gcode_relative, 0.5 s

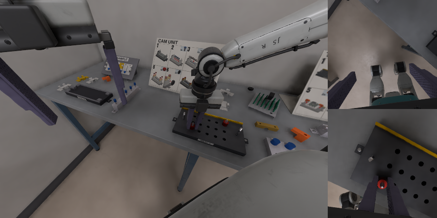R 352 -268 43, 0 0 -100, -49 -87 0, 21. L 371 31 249, 0 0 -100, 0 -100 0, 128. Base. Head -26 43. Camera 145 -36 404, 66 -32 -68, -44 -90 0

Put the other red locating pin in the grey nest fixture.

T1 G91 G1 X0.1 Y-0.1 Z-8.4 A0.0 B0.0 C0.0 S0.0
